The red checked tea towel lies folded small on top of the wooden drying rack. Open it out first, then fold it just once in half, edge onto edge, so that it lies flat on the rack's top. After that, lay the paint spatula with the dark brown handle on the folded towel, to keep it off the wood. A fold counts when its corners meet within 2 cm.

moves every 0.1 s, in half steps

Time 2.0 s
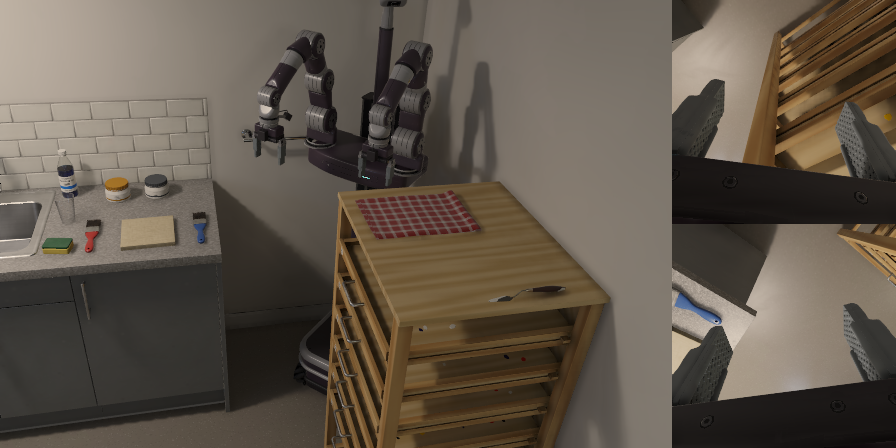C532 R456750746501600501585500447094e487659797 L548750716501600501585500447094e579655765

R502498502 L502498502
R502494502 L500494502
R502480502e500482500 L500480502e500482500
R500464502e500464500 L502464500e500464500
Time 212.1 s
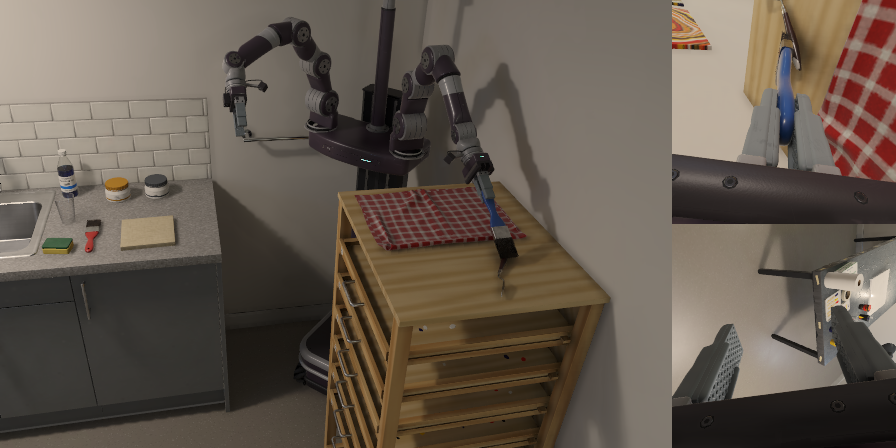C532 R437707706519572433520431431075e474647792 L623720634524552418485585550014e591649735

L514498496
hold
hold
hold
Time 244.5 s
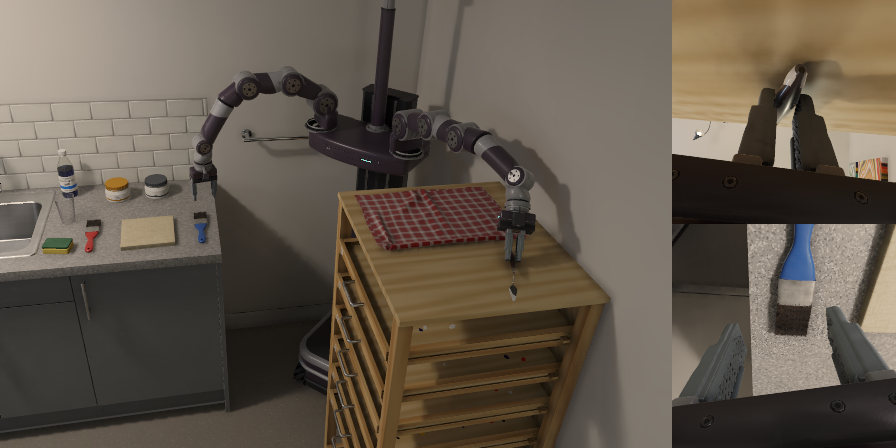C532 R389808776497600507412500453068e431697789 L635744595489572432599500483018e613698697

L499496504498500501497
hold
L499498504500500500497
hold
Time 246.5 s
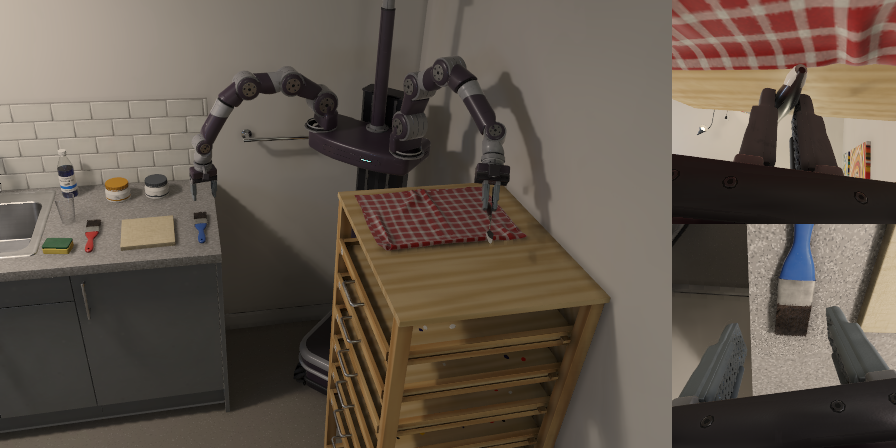C532 R389809776497600507412500453068e431697789 L625729639491571431599499486016e599655733

L478498601
L478496601
L479498599502500501500
L480504593
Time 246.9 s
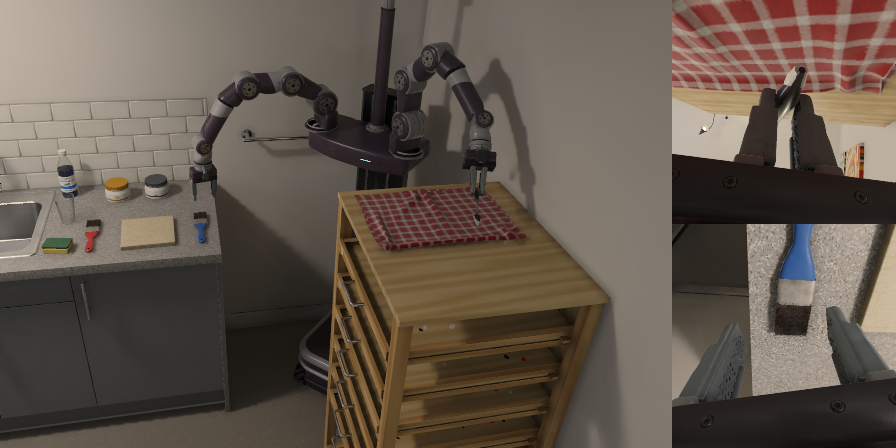C532 R389809777497600507412500453068e431697789 L620728658491571430599500487016e591650749

L481512582
L489528559502500499500
L495542535
L499546513502500501500
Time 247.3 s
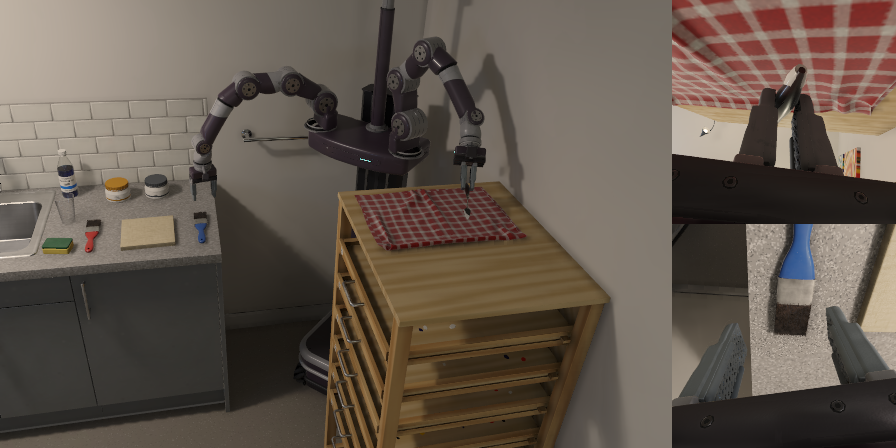C532 R389809777497600507412500453068e431697789 L616733674492571430599499488016e588649756

L503544503
L504526501
hold
hold
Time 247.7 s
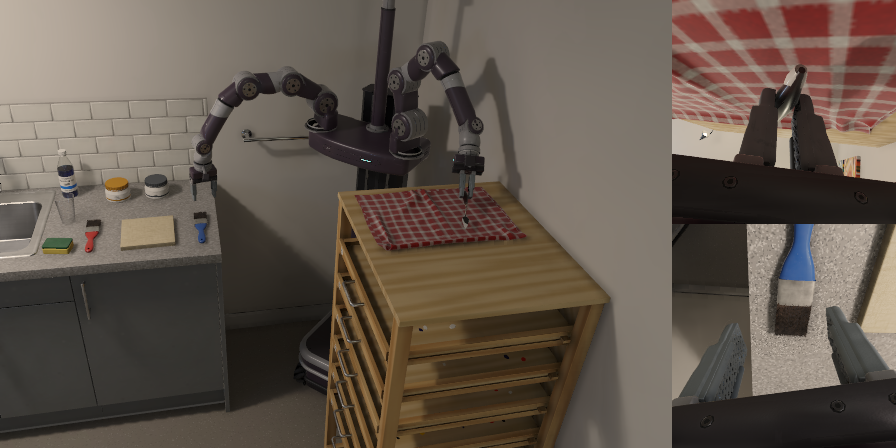C532 R389809776497600507412500453068e431697789 L616740674491572431599500488016e589652754

hold
hold
hold
L504500499
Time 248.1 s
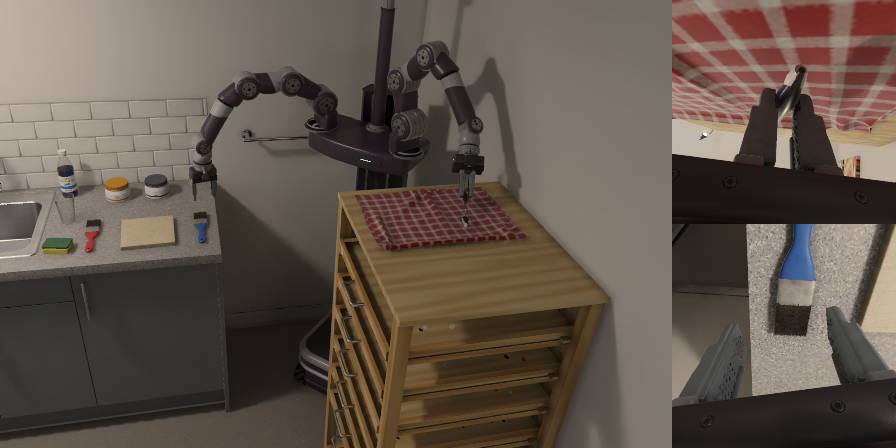C532 R389809777497600507412500453068e431697789 L616740674492572431599500488016e589651754

L506500498
hold
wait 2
L502500501
L502504501
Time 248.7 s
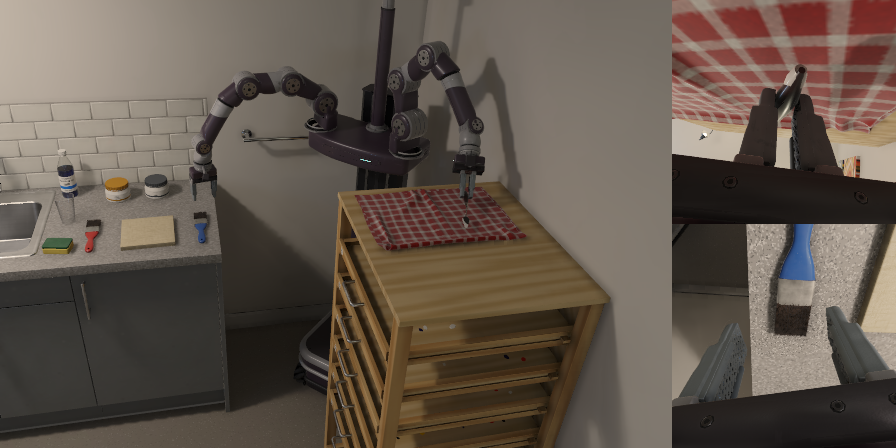C532 R389809777497600507412500453068e431697789 L616740674491572431599500488016e590652754

Re502500499 L502506501e506496492
L502506501e506494492
L503508503
L501508504
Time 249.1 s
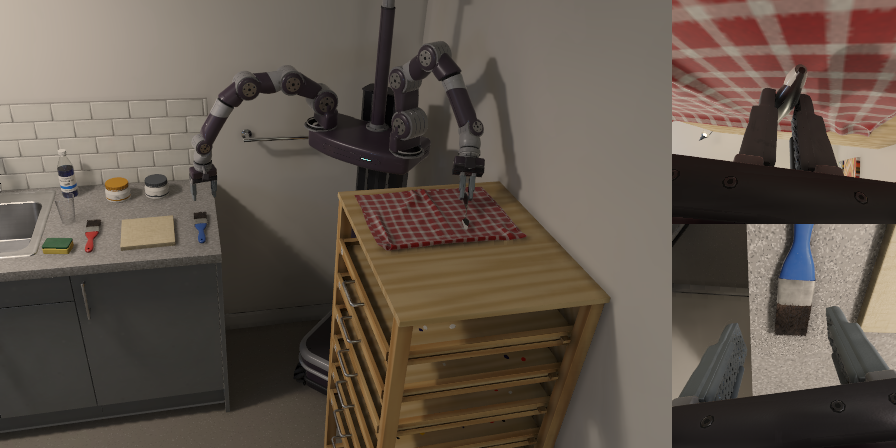C532 R389809777497600507412500453068e431697789 L616741674491572431599500488016e591651752

L501506502
L501506502
L503506503
L503506503
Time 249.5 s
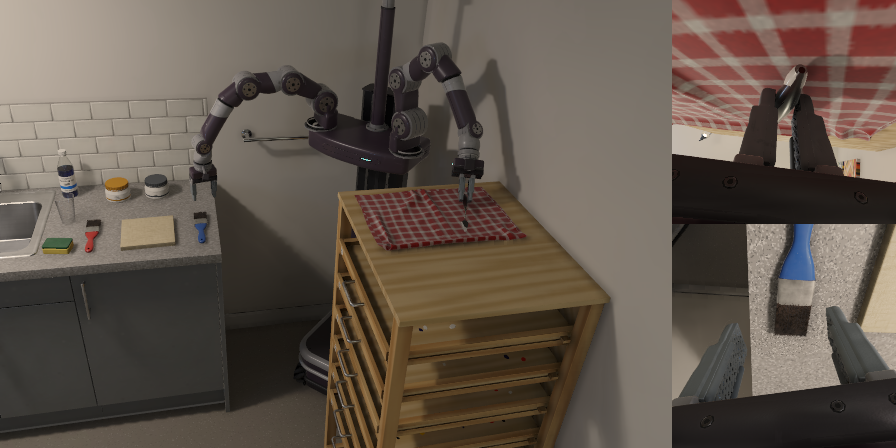C532 R389809777497600507412500453068e431697789 L616743674491572431599500488016e591652752

L503506503
hold
L502498501
hold
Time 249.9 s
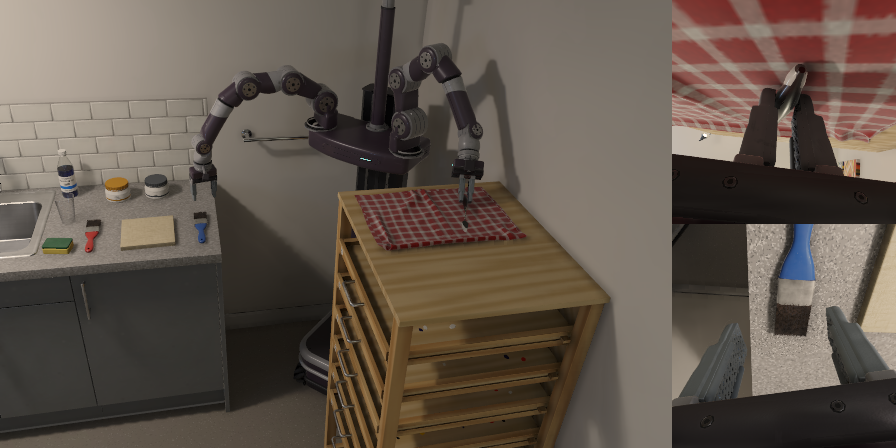C532 R389809777497600507412500453068e431697789 L616744674491572431599500488016e591653752

hold
hold
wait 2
L502500501500500500518
hold
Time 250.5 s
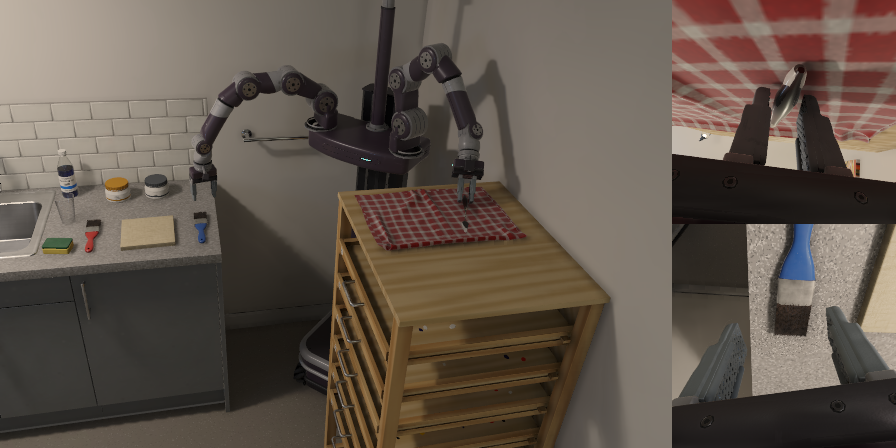C532 R389809777497600507412500453068e431697789 L616744674492572431599500488035e592653752

hold
hold
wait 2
L501476504
L501454502
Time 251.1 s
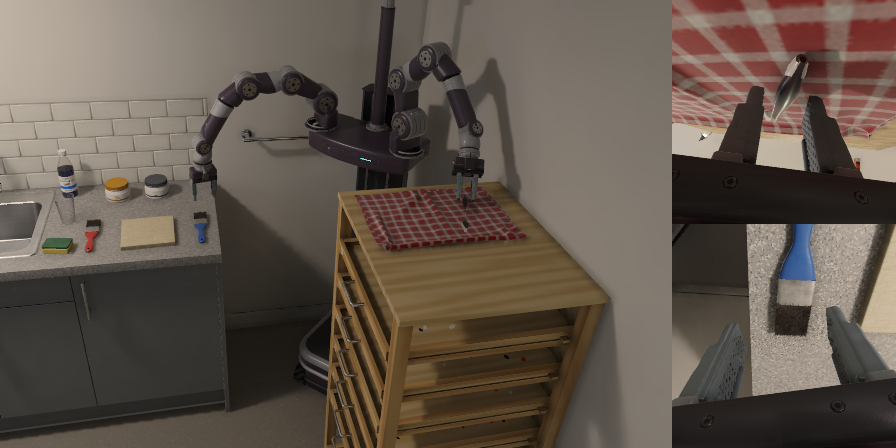C532 R389809777497600507412500453068e431697789 L616741674492572431599500488034e591652752

L500442500502500499500
L499436498504500499508
L498426492508498500500
L494418485513496501509
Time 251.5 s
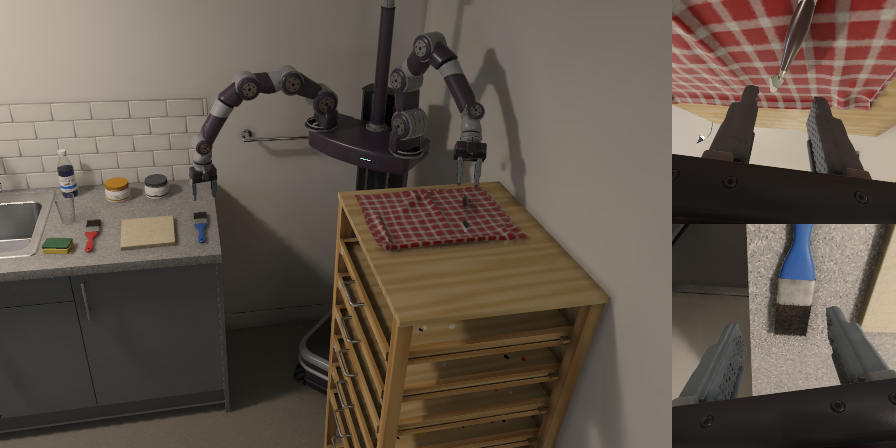C532 R389809777497600507412500453068e431697789 L616728673493574433599500489042e587645757

L489412482515496500500
L488412480516496500505
L491424484514496498500
L495442489512496499500
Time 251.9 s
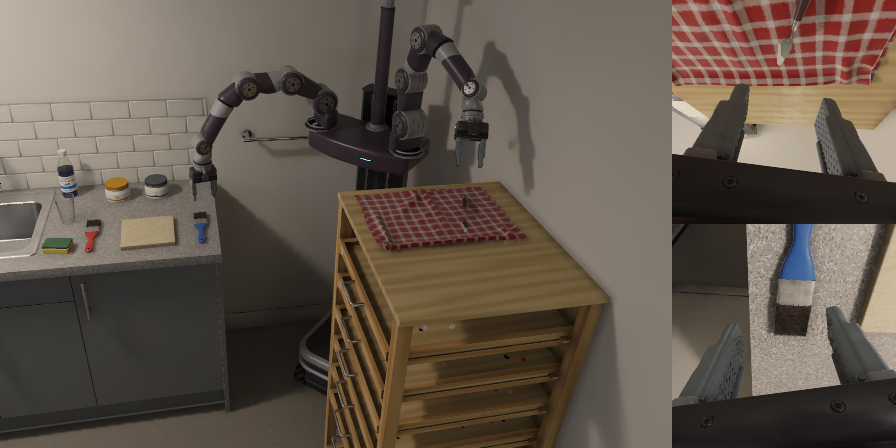C532 R389809777497600507412500453068e431697789 L613711670496582442600500492057e584639759

L498468494
hold
L504498501
hold
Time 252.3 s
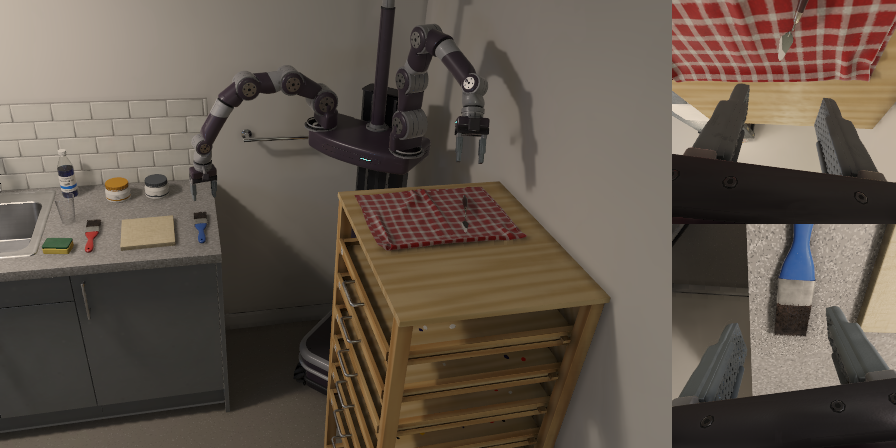C532 R389809777497600507412500453068e431697789 L613707669496583445600500493057e584639759

hold
hold
hold
hold
